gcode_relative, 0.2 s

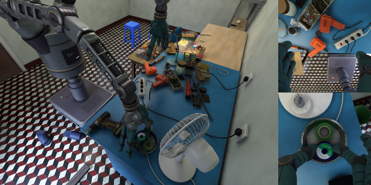R 1028 -238 50, 36 -10 -93, -28 -96 0, 40, tips 0 -36 231, 37 125 232, 0 32 233, -37 139 226. L 793 332 281, 0 0 -100, 0 -100 0, 202, tips 0 120 232, 37 -117 234, 0 -117 234, -37 -117 234. Camera 1186 -545 829, -35 57 -74, 84 54 2

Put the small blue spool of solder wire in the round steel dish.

T1 G91 G1 X0.3 Y-0.1 Z-0.2 A0.0 B0.0 C0.0 S38.2
T1 M100 (thumb) 0.0 -5.6 1.5
T1 M100 (middle) 0.0 7.6 2.1
T1 M100 (ring) 0.0 -1.4 1.5
